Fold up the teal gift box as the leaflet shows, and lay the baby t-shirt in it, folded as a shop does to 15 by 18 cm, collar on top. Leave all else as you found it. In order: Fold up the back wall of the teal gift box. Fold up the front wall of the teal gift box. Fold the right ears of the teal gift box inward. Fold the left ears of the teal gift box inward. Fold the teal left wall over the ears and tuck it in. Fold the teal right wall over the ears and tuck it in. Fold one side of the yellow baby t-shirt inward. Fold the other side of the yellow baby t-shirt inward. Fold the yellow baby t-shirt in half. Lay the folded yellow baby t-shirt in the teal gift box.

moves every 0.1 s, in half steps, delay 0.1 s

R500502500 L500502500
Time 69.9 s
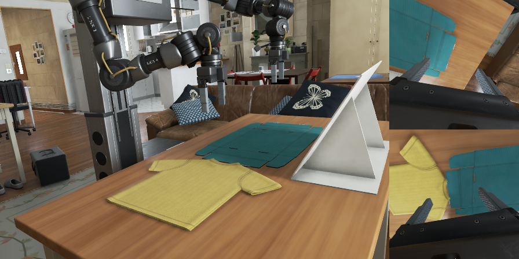C513 R508541487500600500549500587110e435512497 L584534582500600500549500587110e562449635

R502514502
R518512504495496494500
R547506512491488487500
R580498523486478479500
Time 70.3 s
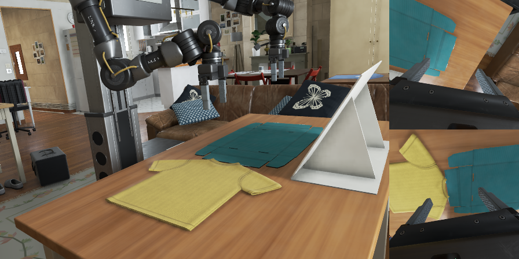C513 R512540488504600497546501589110e437512496 L584534582500600500549500587110e561450634

R612488538483470471500
R636480558480462462500
R652472584478452456500
R657466612479440452500
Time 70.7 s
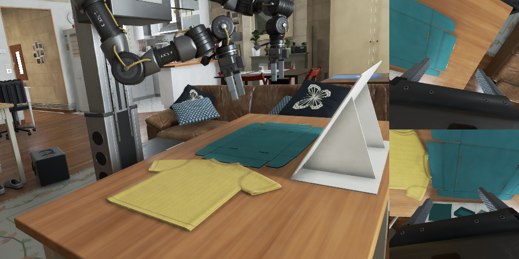C513 R533536495523597489528504596110e445509494 L584534582500600500549500587110e561450634

R647466637481432452500e587452482
R625474659486424455500e590442478
R592492670491418465500e594432473
R553520662492414479500e588426476
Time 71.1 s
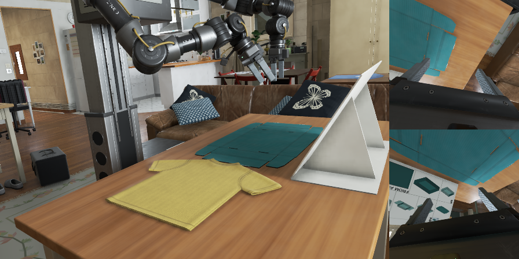C513 R560527522555583495486515598110e462499489 L584534582500600500549500587110e561450634

R512550633491414493500e584422474
R478574590491422509500e578416475
R453590536486432525500e572412477
R440594477483446538500e567410482
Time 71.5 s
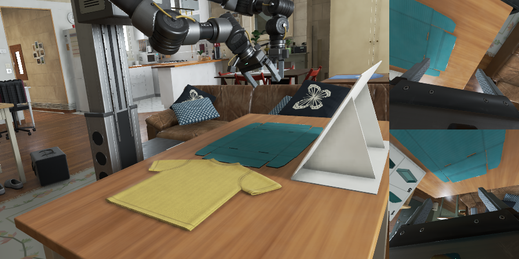C513 R561537545550584520435522573110e481480484 L584534582500600500549500587110e561450634

R433586428478462546500e559412482
R438568391476478548500e551414485
R444546375474490547500e543420492
R454526370476498540500e535428493
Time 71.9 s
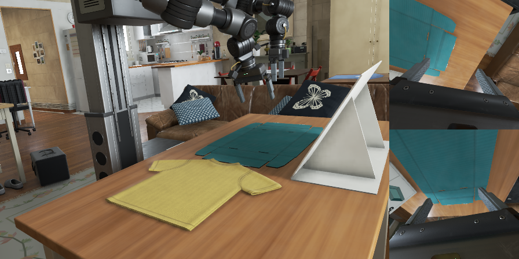C513 R550548528520597514418509557110e491465480 L584534582500600500549500587110e561450634

R461510383477504534500e528440495
R471502404482508528500e520454498
R482500431486508519500e512468503
R490504461e508482503
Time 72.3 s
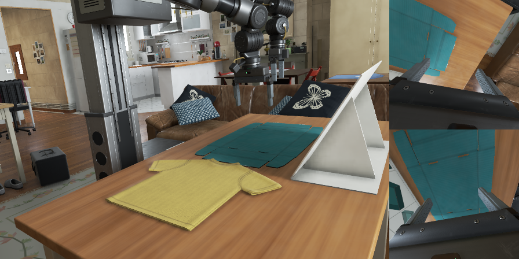C513 R544547509502600502420501559110e495455479 L584534582500600500549500587110e562450634

R495510486496502504500
hold
hold
hold
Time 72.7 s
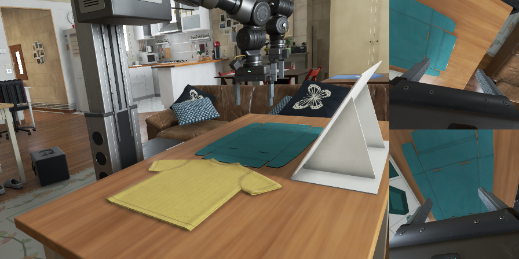C513 R543547507500600500420500560110e495454479 L584534582500600500549500587110e561449634

hold
R500518498
R500520498
R500524500
R500522500
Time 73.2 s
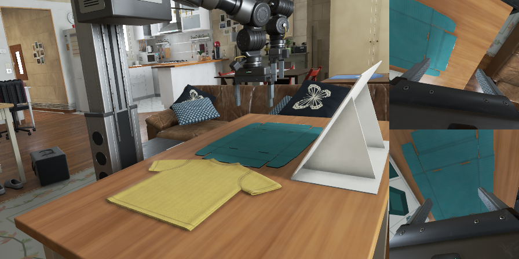C513 R543548507500600500420500560110e495455480 L584534582500600500549500587110e561449634

hold
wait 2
R498516500 L500516500
R498526500e500512500 L500526500e500512500
R500540500e502526500 L498540500e500528500
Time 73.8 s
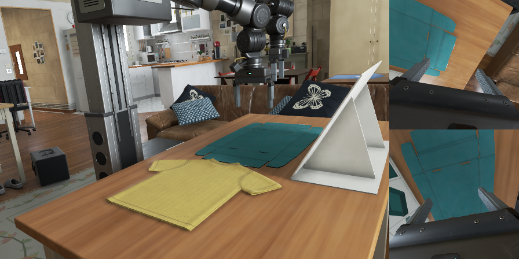C513 R543549507500600500420500560110e495456480 L584535582500600500549500587110e561450634

R500556500e500542502 L498556500e500544500
R502568500e501550506 L500568500e500550498
R500570500e499552506 L502570500e500550498
R500564500e500548502 L500564500e500548500
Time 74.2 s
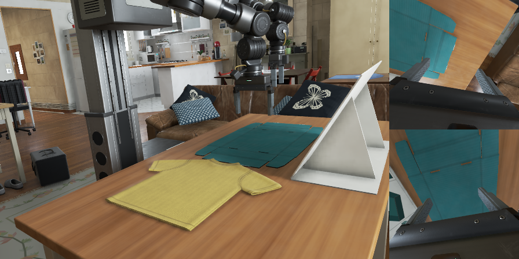C513 R543557507500600500420500560110e495465481 L584543582500600500549500587110e561459634

R498560500e500546500 L500560500e500548500
R498558500e500544500 L498558500e500546500
R498556500e500542500 L498556500e500542500
R500554500e500542500 L500554500e500540500
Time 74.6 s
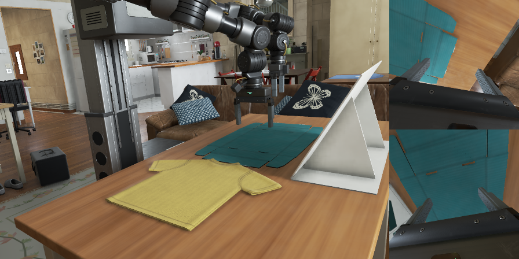C513 R543567507500600500420500560110e495474481 L584553582500600500549500587110e561468634

R500552500e500540498 L500552500e500540502
R500554500e502540498 L500552500e500542502
R500546500e501538494 L500546500e502538502
R500534500e501526494 L500534500e502526502
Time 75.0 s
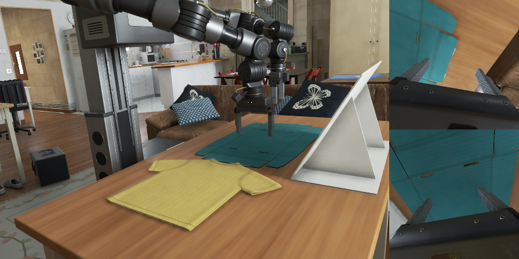C513 R543574507500600500420500560110e495481481 L584560582500600500549500587110e561476634

hold
hold
hold
hold
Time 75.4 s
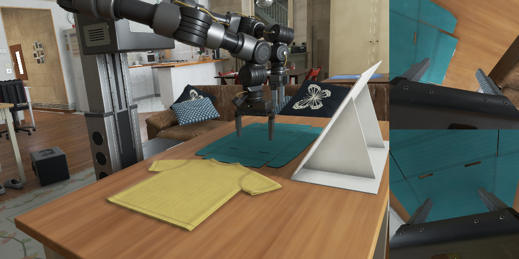C513 R543576507500600500420500560110e495483480 L584562582500600500549500587110e562477634

hold
R500526500 L497518484500514500500e505494486
R500536500 L495522468500530502500e509488471
R498542500 L494522460500538502500e514482459
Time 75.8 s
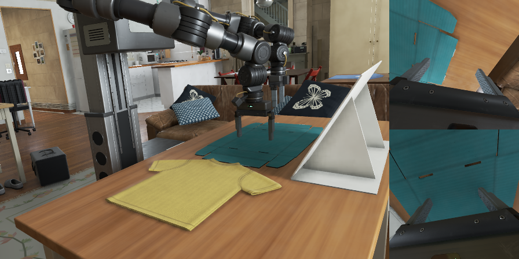C513 R543577507500600500420500560110e495484481 L584562581500600500554500584110e562476632

R500540498 L494524460500538502500e514482457
R500534498 L494524460500538500500e509488463
R500530500 L494524460498538500500e506498461
R500528500 L494524460498538502500
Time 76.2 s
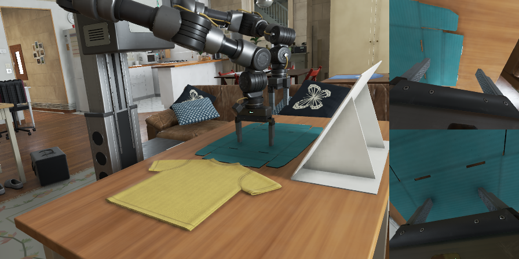C513 R543582507500600500420500560110e495486484 L583564573499600500574501567110e564474624

R500526502 L494522462500536502500
R500522500 L495520472500524500500
L499518488500510500500
hold
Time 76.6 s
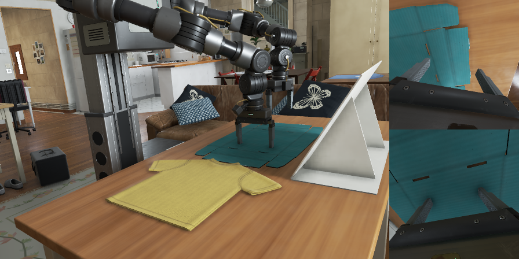C513 R543583507500600500420500560110e495486485 L582566567498600500586502551110e565474618

hold
hold
hold
hold
L500518498
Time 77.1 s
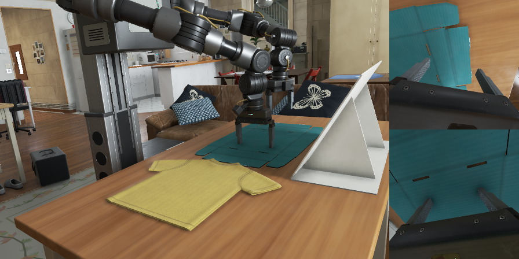C513 R543583507500600500420500560110e495486485 L582566567498600500586502551110e564474618

L502522498
L502524498
L502524500
hold
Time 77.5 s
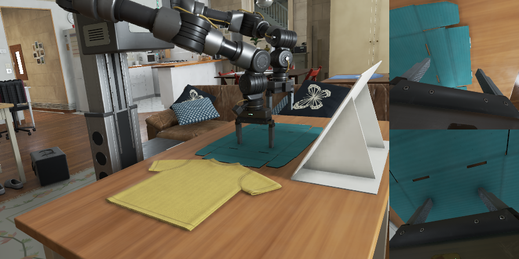C513 R543583507500600500420500560110e495486485 L582567567498600500586502551110e564475618

hold
hold
R501522506 L499518484500514500500
R503522512 L497524470500530500500
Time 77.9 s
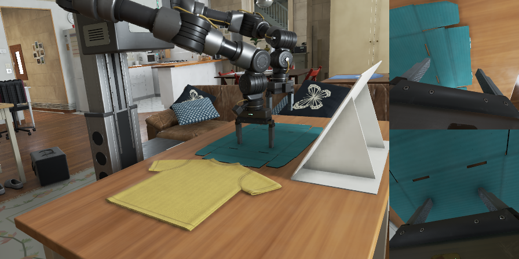C513 R543583507500600500420500560110e495486485 L582568566498600500587502549110e564476617

R502522518 L496526460500538502500
R500522520 L494524460500540502500
R494522521 L494522458500538502500
R490522523 L494524460500538502500
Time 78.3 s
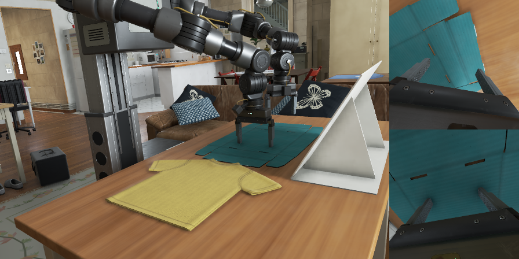C513 R543583510500600500420500560110e495487487 L580570558497600501597503524110e564476609

R484522524 L494526462500538502500
R480520522 L494526460498540502500
R476522522 L496526460498538500500
R472522523 L496524460500538500500
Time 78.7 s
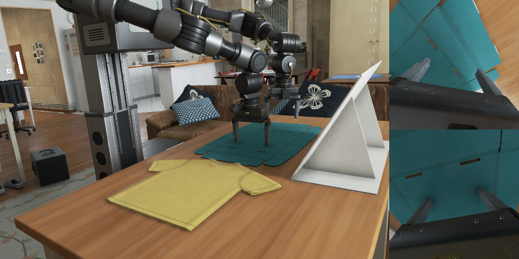C513 R540583514500600500420500560109e495488486 L579572551496600501600504499110e563476600

R466522523 L494524462500538500500
R464522523 L494522460500538502500
R460522522 L496522460500538502500
R458522520 L496522458500538502500e485496445
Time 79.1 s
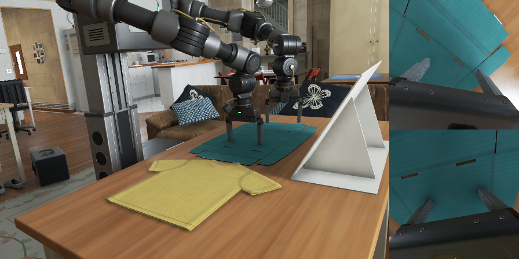C513 R534583519500600500420500560110e493489483 L578574543495600502596505473110e561477590

R469522513 L494524460500538500500e485494447
L494522460498538500500
R496522500 L494524460498538502500
L497524464500536502500
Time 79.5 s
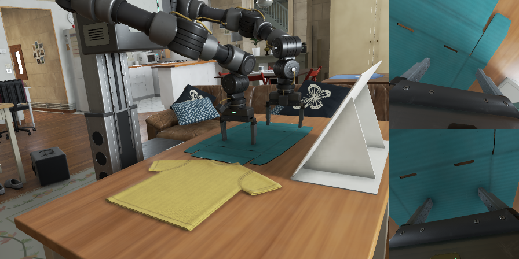C513 R531583520500600500420500560110e492491481 L577576536495600503586506449110e557476580

L498520474500524500500
hold
hold
L500514502500500500500
